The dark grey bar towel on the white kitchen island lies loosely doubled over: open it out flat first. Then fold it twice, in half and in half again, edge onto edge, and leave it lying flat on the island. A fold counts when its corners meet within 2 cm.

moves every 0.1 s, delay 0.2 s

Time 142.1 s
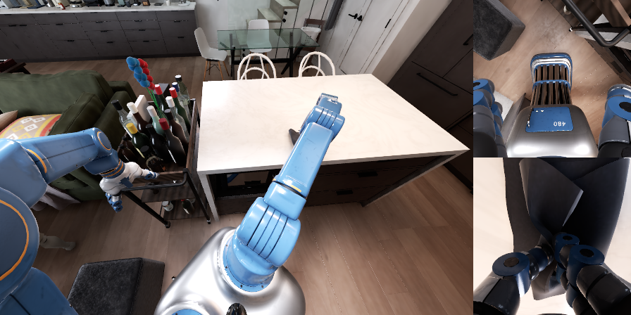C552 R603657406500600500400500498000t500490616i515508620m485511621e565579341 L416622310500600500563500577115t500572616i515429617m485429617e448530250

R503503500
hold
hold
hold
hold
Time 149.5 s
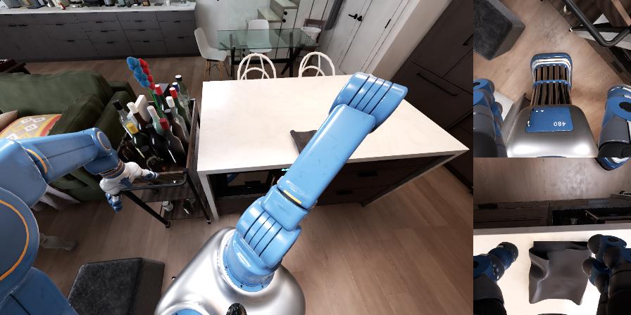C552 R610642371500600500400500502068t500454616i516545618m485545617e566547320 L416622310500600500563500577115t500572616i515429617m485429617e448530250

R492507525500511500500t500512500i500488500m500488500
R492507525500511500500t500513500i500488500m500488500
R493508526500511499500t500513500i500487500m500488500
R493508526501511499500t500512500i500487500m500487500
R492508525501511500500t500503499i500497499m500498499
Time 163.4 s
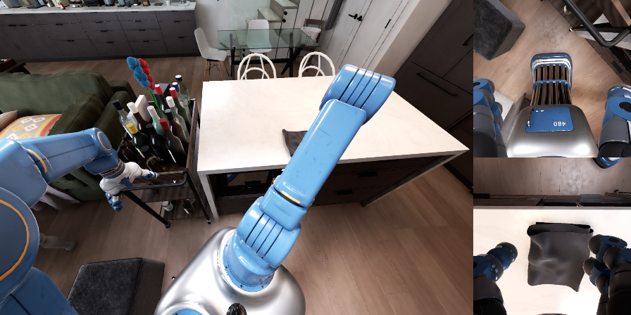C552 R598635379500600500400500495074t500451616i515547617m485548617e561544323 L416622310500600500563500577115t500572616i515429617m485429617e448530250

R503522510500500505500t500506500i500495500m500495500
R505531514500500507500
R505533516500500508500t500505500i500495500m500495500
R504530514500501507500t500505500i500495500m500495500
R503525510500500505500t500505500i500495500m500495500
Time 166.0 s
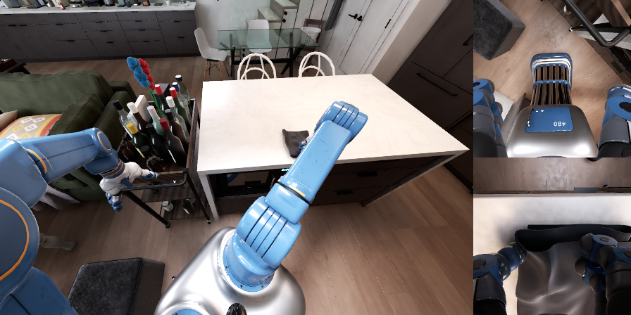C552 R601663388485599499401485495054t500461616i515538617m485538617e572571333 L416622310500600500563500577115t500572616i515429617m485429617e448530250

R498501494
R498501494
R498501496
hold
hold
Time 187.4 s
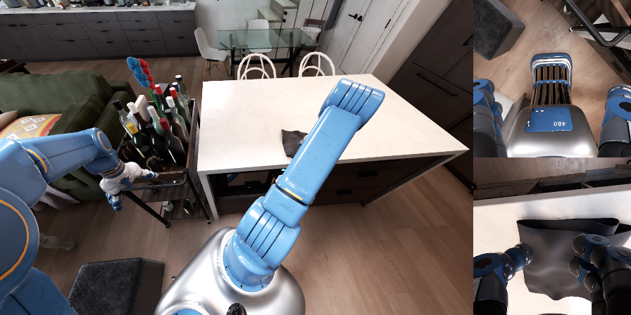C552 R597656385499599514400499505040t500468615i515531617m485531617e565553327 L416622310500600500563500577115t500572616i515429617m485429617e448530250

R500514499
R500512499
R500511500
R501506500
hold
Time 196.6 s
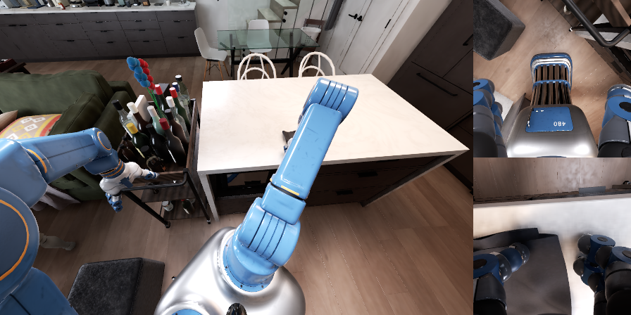C552 R582665385505600500400505502057t500460615i515539617m485539617e558556335 L416622310500600500563500577115t500572616i515429617m485429617e448530250

R506502500t500487501i500524499m500523499
R505503500500500501500t500491502i500528496m500525497
R505503500t500499505i500523494m500513500
R506501499t500503505i500512496m500503501
R506500499t500504503i500499501m500498502
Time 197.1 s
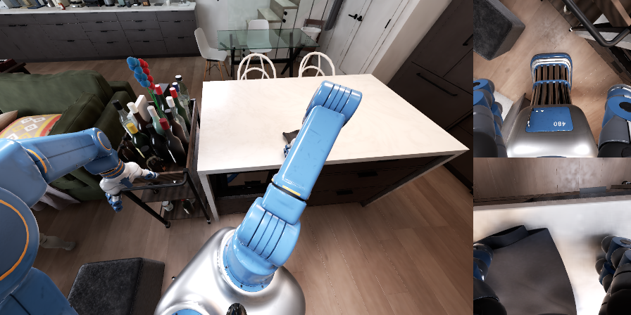C552 R585665385503600500400503502115t500426611i515567617m485567617e560558334 L416622310500600500563500577115t500572616i515429617m485429617e448530250

R506502499i500493504
R507503499500500501500t500502501i500493504
R507503499i500494503m500498501
R507503499m500497501
R507503499t500502501
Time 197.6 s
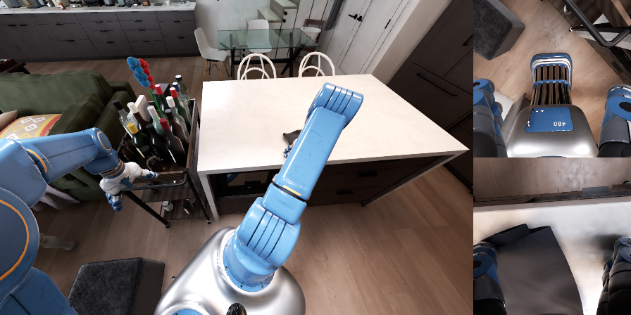C552 R589666385503600500400503503115t500428615i515574616m485573617e562559334 L416622310500600500563500577115t500572616i515429617m485429617e448530250

R507503499
R507503499500500502500i500498500
R506503499m500498500
R504503499i500498500
Ri500501500m500501500
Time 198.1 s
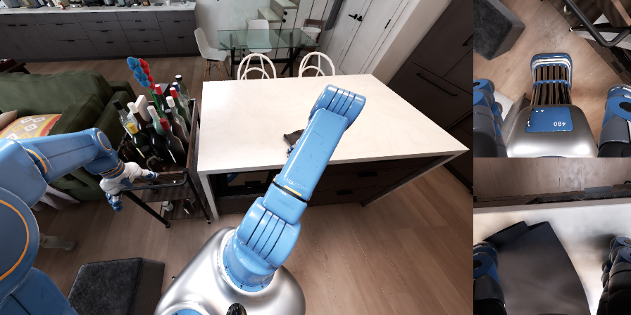C552 R592665385502600500400502502115t500429616i515571617m485570617e564560334 L416622310500600500563500577115t500572616i515429617m485429617e448530250

Rt500501500i500501500
hold
hold
R500492500
R500481500t500503501m500499500
R501474499t500501501
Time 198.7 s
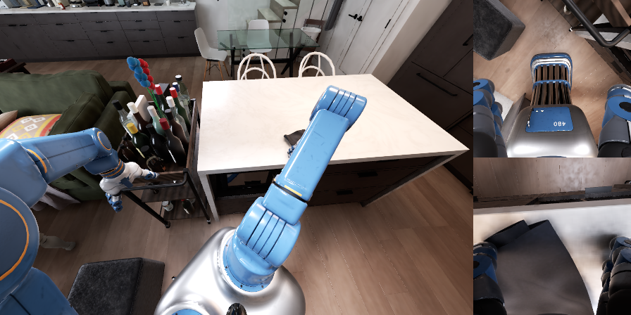C552 R593665385502600500400502502115t500429615i515571617m485571617e564560334 L416622310500600500563500577115t500572616i515429617m485429617e448530250

R502472495t500499500
R504467489499498501500
R506463484499496502500
R507463482500496502500t500499500
R506466484500497501500
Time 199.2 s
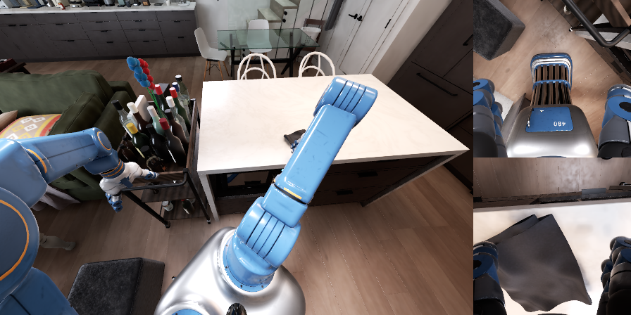C552 R594652382501600500400501501115t500429616i515571617m485570618e562551328 L416622310500600500563500577115t500572616i515429617m485429617e448530250

R505474487499498501500
R504481491499498501500
R502490495
hold
hold
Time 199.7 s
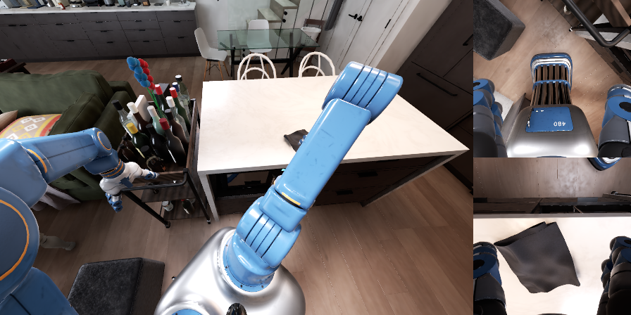C552 R597636375499600499400499496115t500428616i515571617m485570617e560542320 L416622310500600500563500577115t500572616i515429617m485429617e448530250

hold
R511506499500497500500
R522512499500493500500
R532518499500489500500
R539522498501487500500
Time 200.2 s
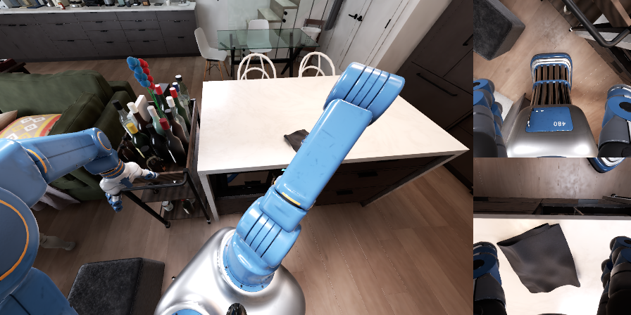C552 R600637374499600499400499492115t500428616i515571617m485570617e561542320 L416622310500600500563500577115t500572616i515429617m485429617e448530250

R541524498501486500500
R540523498501486500500
R535521498500487500500
R530517498500489500500
R523513498501492500500
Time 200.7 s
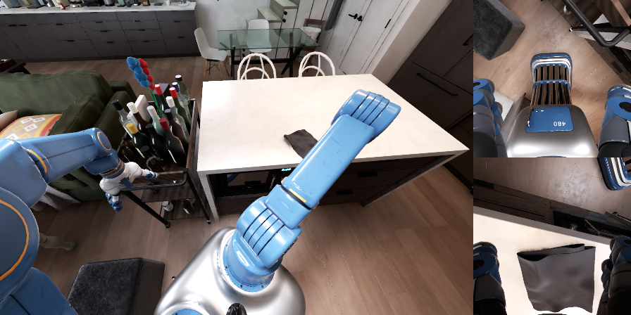C552 R620648373498600499405498468115t500428616i515571617m485570617e574557323 L416622310500600500563500577115t500572616i515429617m485429617e448530250

R517510499501495499500
R510505499500497499500
hold
hold
hold
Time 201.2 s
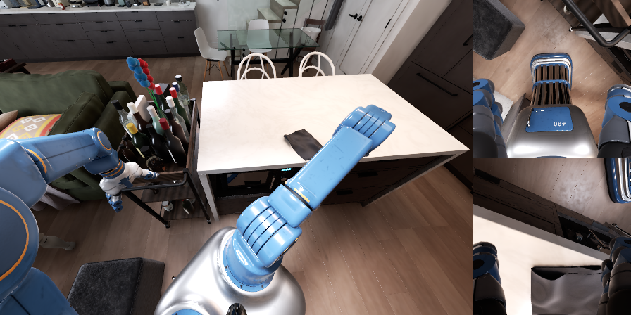C552 R630654373498600499410498457115t500428616i515571617m485570617e580568323 L416622310500600500563500577115t500572616i515429617m485429617e448530250

R492500504t500502500i500497500m500497500
R485500509501500499500t500508500i500491500m500492500
R482499511t500512500i500488500m500488500
R482499509501500499500t500511500i500489500m500489500
R482500509t500511499i500489499m500490499
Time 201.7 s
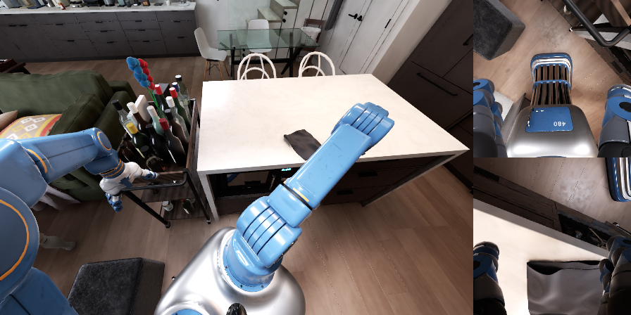C552 R626654375499600500410499457110t500432616i515565618m485565618e579567324 L416622310500600500563500577115t500572616i515429617m485429617e448530250

R482500509500500499500t500511500i500489500m500489500
R482499510500500499500t500511500i500489500m500489500
R482499510501500499500t500512500i500488500m500488500
R482500509501500499500t500511500i500488500m500489500
R483500509t500511500i500488500m500489500
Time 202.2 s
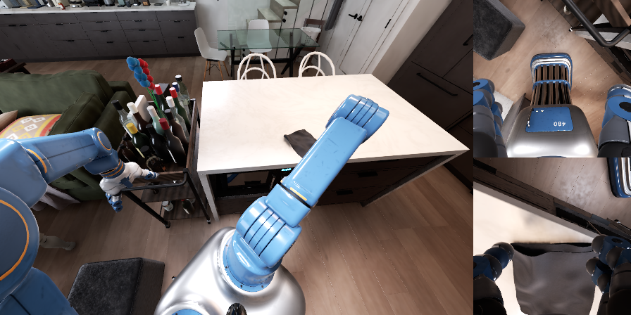C552 R616654380501600501410502457079t500448616i515550618m485550618e574562327 L416622310500600500563500577115t500572616i515429617m485429617e448530250

R483501510500500499500t500512500i500488500m500488500
R483503509500500499500t500512500i500488500m500488500
R489507506t500512500i500488500m500488500
R495511502t500503499i500498499m500498499
R499509500t500506498i500495498m500495498
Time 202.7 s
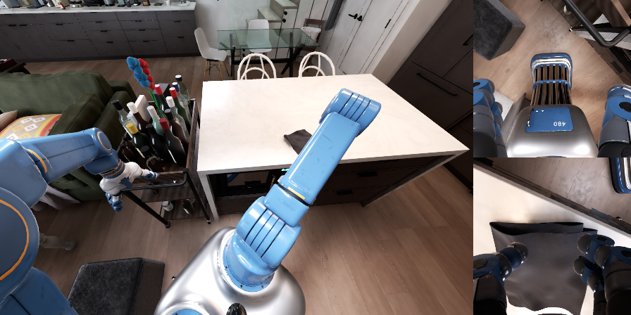C552 R606655385503600502410504457048t500464616i515534618m485535618e569560329 L416622310500600500563500577115t500572616i515429617m485429617e448530250

Rt500504500i500496500m500495500
Rt500504499i500497499m500497499
Rt500506498i500495499m500495499
Rt500501500i500498500m500498500
Rt500502500
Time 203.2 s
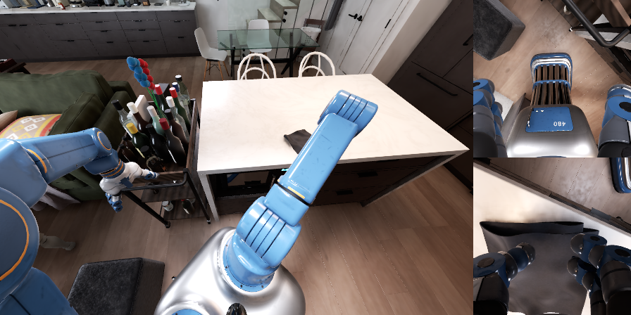C552 R606658386503600502410503457035t500471615i515528617m485528617e569561330 L416622310500600500563500577115t500572616i515429617m485429617e448530250

Rt500498501i500502501m500502501
Rt500502500i500498500m500498500
Rt500499501i500500501m500500501
Rt500501500i500498500m500498500
Rt500499500i500500501m500500501
Rt500499500
hold
R500503500
R500509500i500500499m500500499
R500512500
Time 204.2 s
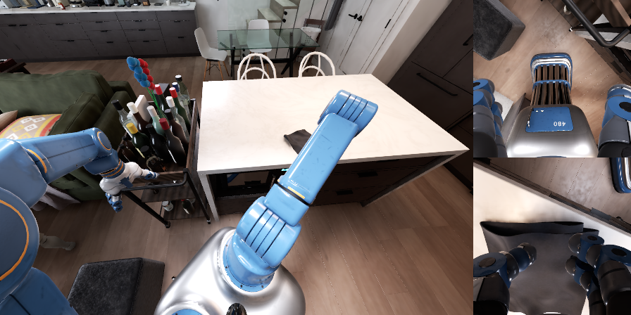C552 R606658386503600502410503457032t500472615i515527618m485527618e569561330 L416622310500600500563500577115t500572616i515429617m485429617e448530250

R500511500
R500507500
hold
hold
hold
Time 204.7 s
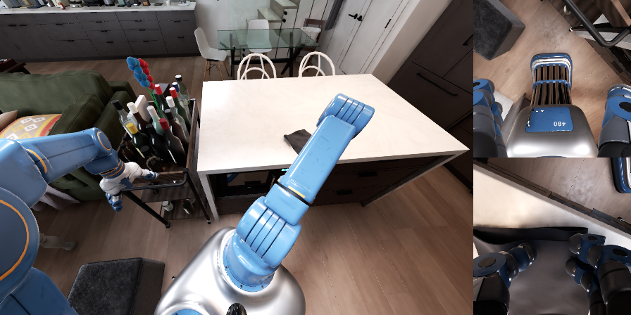C552 R606663386503600501410503457032t500472615i515526617m485527617e570564331 L416622310500600500563500577115t500572616i515429617m485429617e448530250

hold
R500501500
R500502500
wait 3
R501500499
R501501499
R500502500
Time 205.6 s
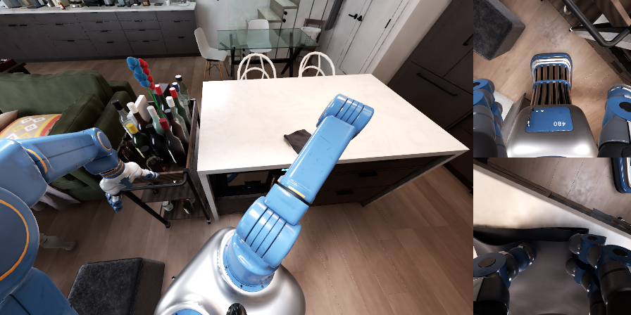C552 R606663386503600502410503457032t500472615i515526617m485527617e570565332 L416622310500600500563500577115t500572616i515429617m485429617e448530250

R500502500
R500502500
Ri500500501
hold
Rt500500501i500501501m500500501
hold
R501501500t500494501i500507501m500506501
R503502501t500487500i500514500m500513500
R505502502t500479499i500522499m500521499
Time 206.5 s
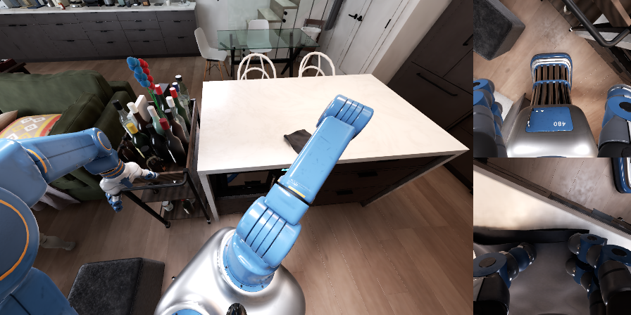C552 R606664386503600501410503457032t500472616i515526617m485526617e570565332 L416622310500600500563500577115t500572616i515429617m485429617e448530250

R506502503t500476498i500529498m500528498
R507502503t500470497i500534496m500533496
R506502503t500467494i500536493m500535493
R506501502t500472495i500523497m500521497
R506500502t500480497i500511501m500511501
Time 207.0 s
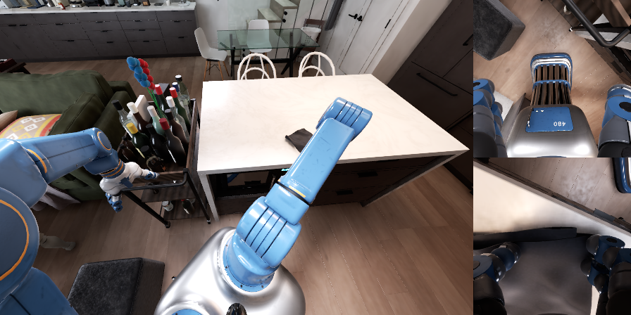C552 R608665387503600501410503457077t500450615i515550617m485549617e571568332 L416622310500600500563500577115t500572616i515429617m485429617e448530250

R506501503t500495502i500500504m500501504
R506503503t500503504
R506504502i500498502m500499502
R506503502
R506504502i500499501
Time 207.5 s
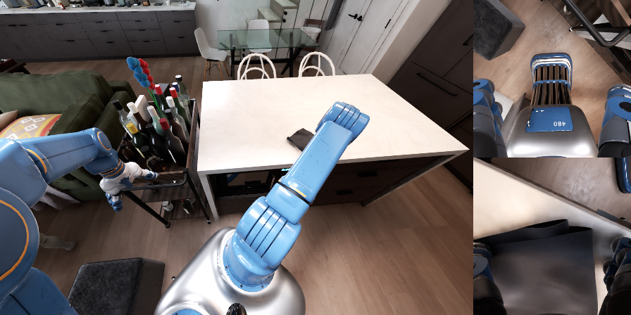C552 R611666389503600501410503457115t500425613i515571616m485571616e572571333 L416622310500600500563500577115t500572616i515429617m485429617e448530250

R506504503t500502501m500499501
R507503503i500498502m500498502
R507503502i500497502m500497502
R505504501500500500500i500496502
R503504501m500495502
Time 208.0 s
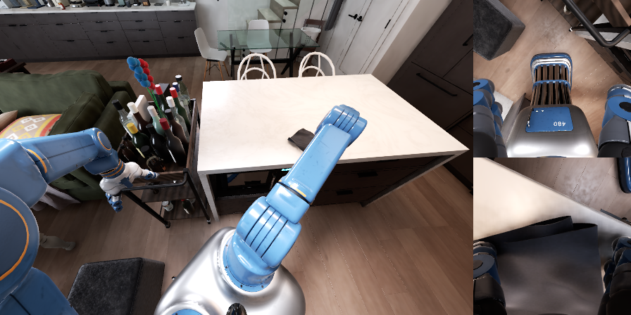C552 R614666390503600502410504457115t500428615i515573616m485573616e574575334 L416622310500600500563500577115t500572616i515429617m485429617e448530250

Ri500495502
hold
Rm500496502
R501500500i500495502
R501491500m499496502
R502479499m499496502
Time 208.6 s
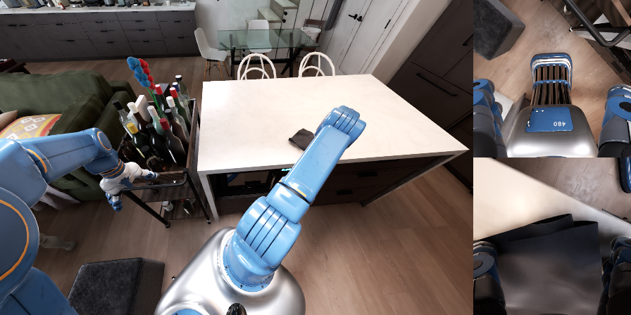C552 R616666391503600502410504457115t500428616i515571617m485572617e574576334 L416622310500600500563500577115t500572616i515429617m485429617e448530250

R504467497500499500500i500501500m499500500
R509464492500496501500t500499500m500502499
R518470487499493501500i500503499
R524477483499492501500
R524481484499492502500
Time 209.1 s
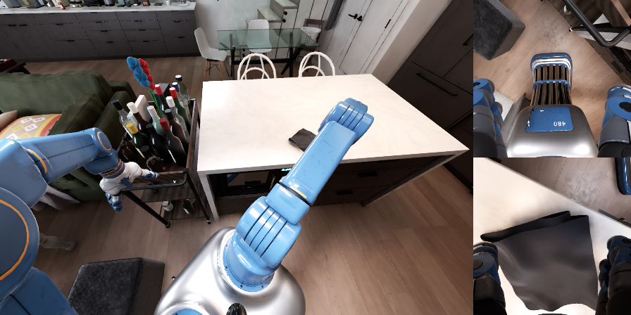C552 R618653389503600502411503454115t500429616i515569618m484569619e574569331 L416622310500600500563500577115t500572616i515429617m485429617e448530250

R519484487499493502500
R514489489499495501500
R510492492500497500500
R505496497500498500500
R502499499
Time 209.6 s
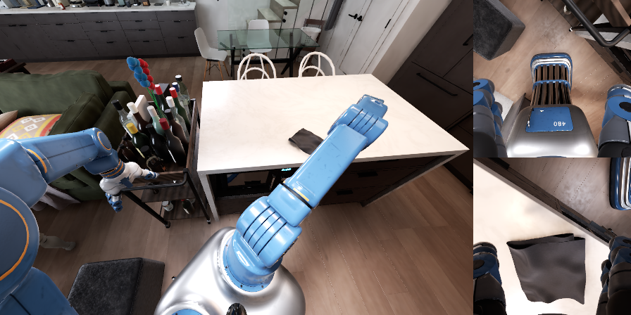C552 R629643381500600500418500443115t500428616i515570618m484570618e578569326 L416622310500600500563500577115t500572616i515429617m485429617e448530250

hold
R500500500
R498502502
R493508508499499501500
R488514514498498502500
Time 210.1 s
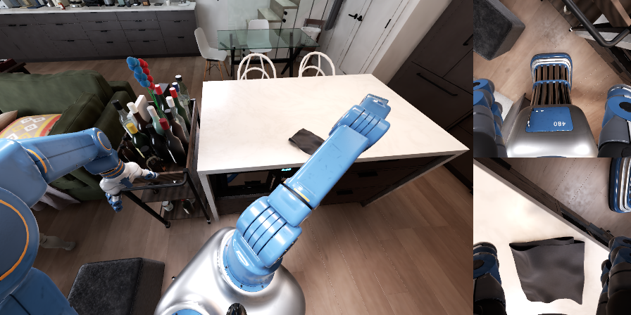C552 R630642380500600500419500441115t500428616i515570618m484570618e579569325 L416622310500600500563500577115t500572616i515429617m485429617e448530250

R485518518498497502500
R485518518499497502500
R488516514499498502500
R493514508
R498514504
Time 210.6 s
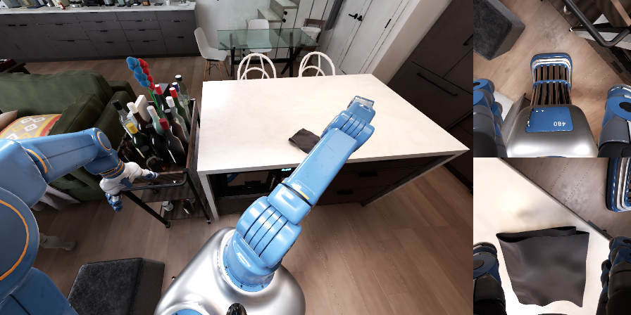C552 R624650388497600498421497438115t500428616i515570618m484570618e577577331 L416622310500600500563500577115t500572616i515429617m485429617e448530250

R500513502
R501513501
R502511501
R502510501
R502508502
